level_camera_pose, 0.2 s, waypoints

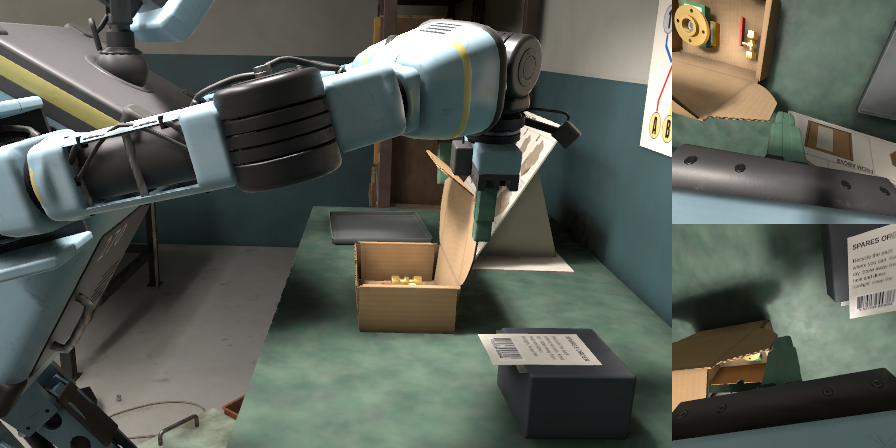R 187 221 796, 0 99 14, -1 14 -99, 0. L 194 220 1143, 0 99 -14, 1 14 99, 0. Base. Camera 1253, 0 26 97, 100 -1 0
R547555449500599514499514401000 L548555536500599486501514599000 B500500500

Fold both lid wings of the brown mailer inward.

R547556453500599515499515401000 L548555532500599486502514599001 B500500501
